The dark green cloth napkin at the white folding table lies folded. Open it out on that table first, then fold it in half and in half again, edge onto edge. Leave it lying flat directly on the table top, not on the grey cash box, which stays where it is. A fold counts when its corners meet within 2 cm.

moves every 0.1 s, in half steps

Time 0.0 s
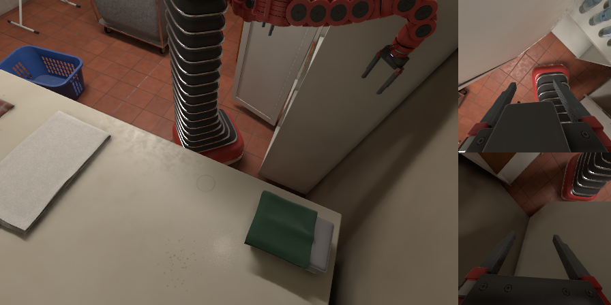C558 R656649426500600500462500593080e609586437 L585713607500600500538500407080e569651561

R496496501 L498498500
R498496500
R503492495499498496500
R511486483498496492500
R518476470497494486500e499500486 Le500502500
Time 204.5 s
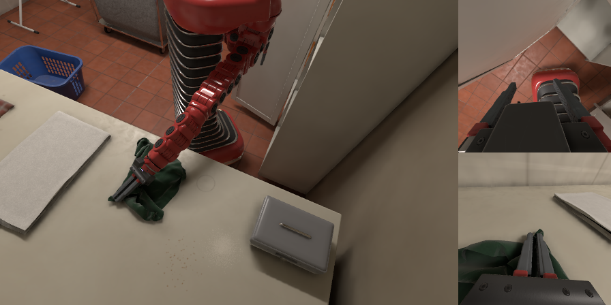C558 R426711323433540437431500573003e497672408 L584768607500600500538500407080e570704561

hold
R500498502500500500497
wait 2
R498498502500500500504
hold
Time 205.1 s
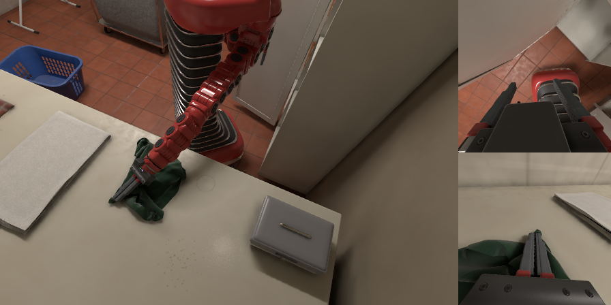C558 R426711323433540437431500573003e498672407 L584768607500600500538500407080e570704561

R495490503
R497470507498502502500e509458494
R504452511496502503500
R516436517495502503500
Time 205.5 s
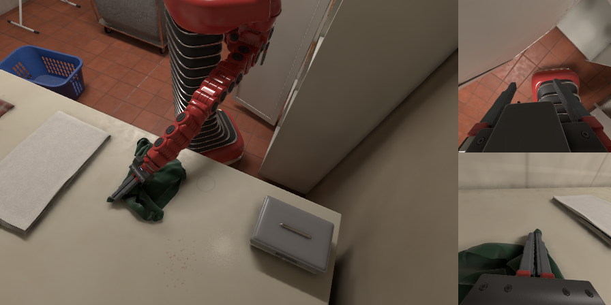C558 R426708324432539437432499573003e498668407 L584768607500600500538500408080e570704561

R527418523493500504500
R530396528493502506500
R531384530492502510500
R529374531488504513500
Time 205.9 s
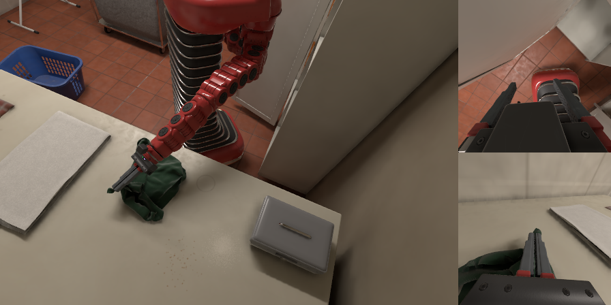C558 R430694327432534436432500573003e506656409 L584768607500600500538500407080e570704561

R523368530487504515500
R521366530487506515500
R518364529487506515500
R518362529487506515500
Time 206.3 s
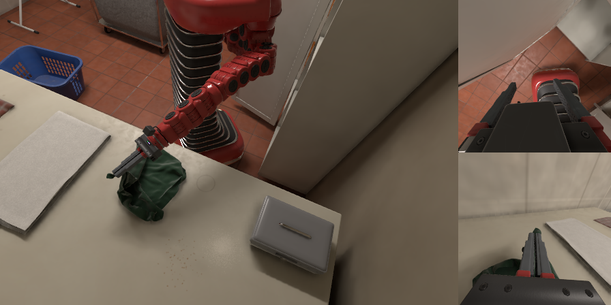C558 R434674331429525434432501574003e515649413 L584768607500600500538500407080e569704561

R516358527485506517500
R517352525485504517500
R515344521483504518500e541496502
R512344518481504518500e530502496
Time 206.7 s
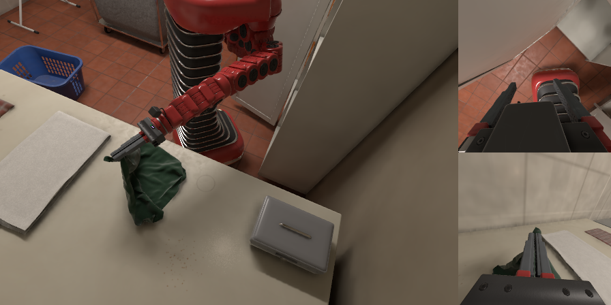C558 R436655335426515435434500575003e522646415 L584768607500600500538500407080e569704561

R509344514482504520500e516518487
R510348510482504520500e500530482 Le500500498
R511348504482504522500e481536477 Le500498498
R509356502482502522500e473522477 Le499498496
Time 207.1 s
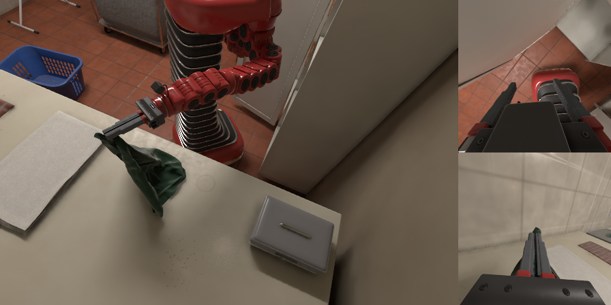C558 R437634337423504436436500577003e523647413 L584768607500600500538500407080e569704561

R508360500482502522500e466506476 Le502498500
R502360502482502520500e469482480 Le502498502
R499354504482502520500e467466480 Le502498502
R493356506482502520500e470450484 Le500498502
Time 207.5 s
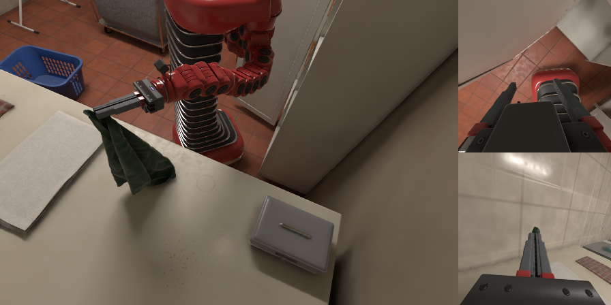C558 R438610337422488438438500578003e519646410 L584768607500600500538500407080e570703561

R489354504482502522500e467442487 Le500498502
R486356503482504522500e465434489
R484358503482504522500
R486364501484502522500
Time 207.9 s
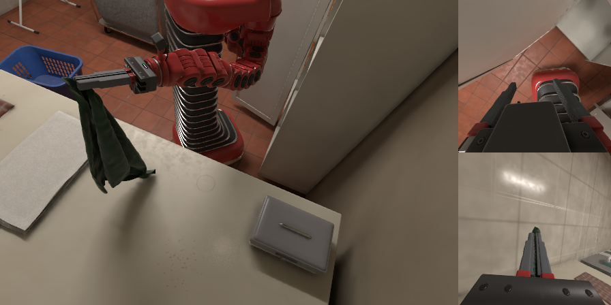C558 R436589337423474442440501580003e514637408 L584768607500600500538500407080e570703561

R486384501486502519500
R490404500489500517500
R495438497
R498464498497498507500
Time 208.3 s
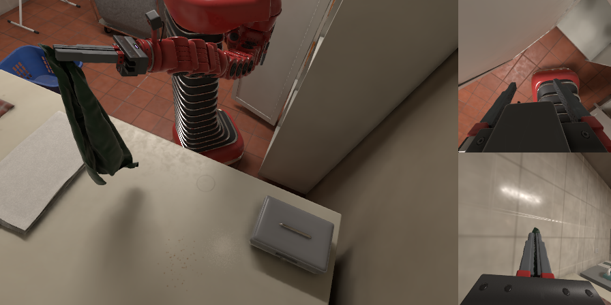C558 R435574337425464445441501581003e508627409 L584768607500600500538500407080e570703561

hold
R500492502
hold
hold
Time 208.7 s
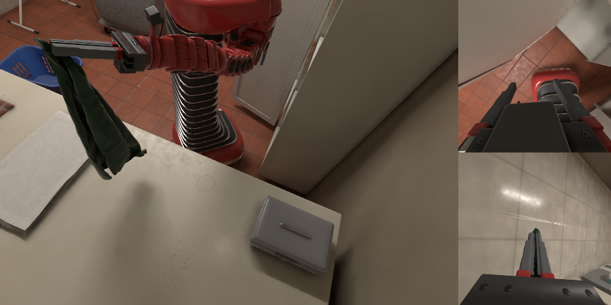C558 R435572337426463445440500580003e508625409 L584768607500600500538500407080e570703561

hold
R498498502
hold
R499498504
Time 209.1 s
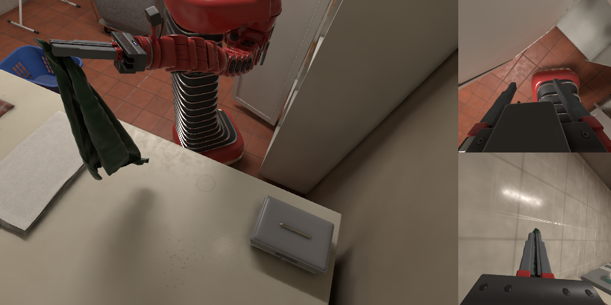C558 R435572337425463445440500580003e508625409 L584768607500600500538500407080e570703561

hold
hold
hold
hold
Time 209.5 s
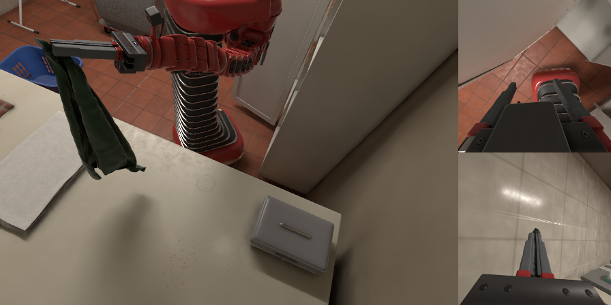C558 R435572337425463445440500580003e508626409 L584768607500600500538500407080e570703561

hold
hold
hold
hold
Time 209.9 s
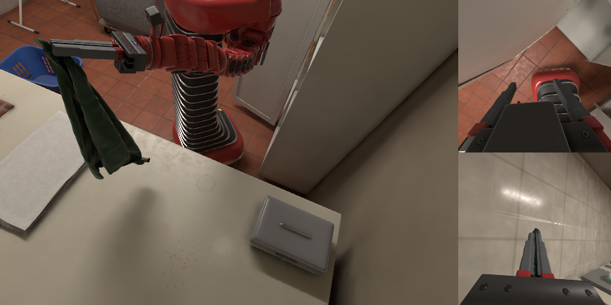C558 R435572337425463445440500580003e508626409 L584768607500600500538500407080e570703561

hold
hold
hold
hold
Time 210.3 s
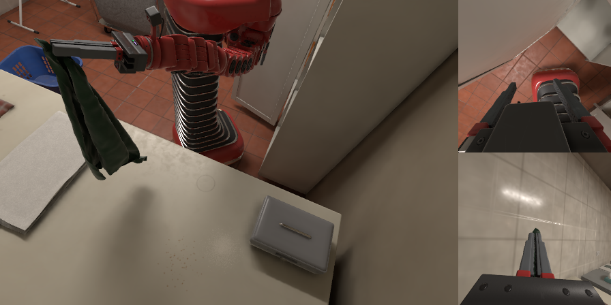C558 R435572337425463445440500580003e508626409 L584768607500600500538500407080e570703561

hold
hold
hold
hold
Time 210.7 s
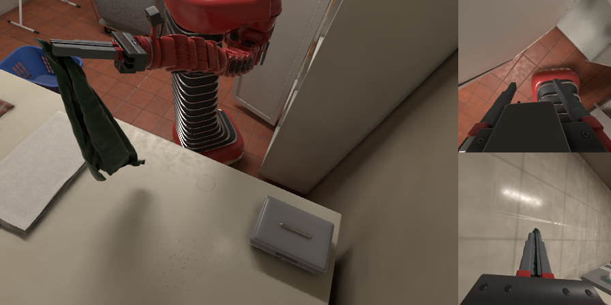C558 R435572337425463445440500580003e508626409 L584768607500600500538500407080e570703561

hold
hold
hold
hold
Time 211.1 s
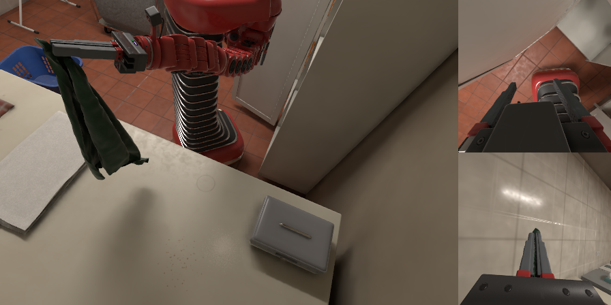C558 R435572337425463445440500580003e508626409 L584768607500600500538500407080e570703561

hold
hold
hold
hold
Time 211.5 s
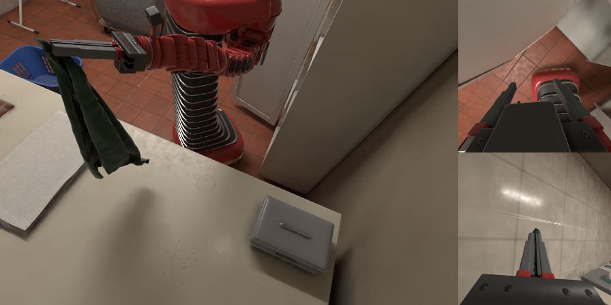C558 R435572337425463445440500580003e508626409 L584768607500600500538500407080e570703561

hold
hold
hold
hold
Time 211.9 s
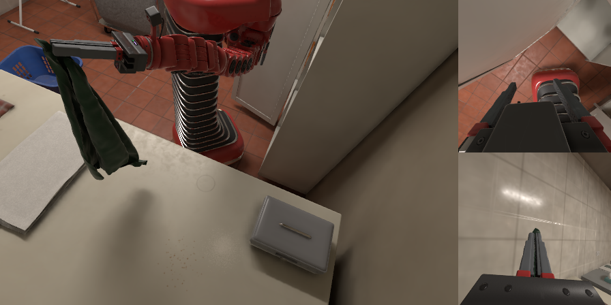C558 R435572337425463445440500580003e508626409 L584768607500600500538500407080e570703561

hold
hold
hold
hold
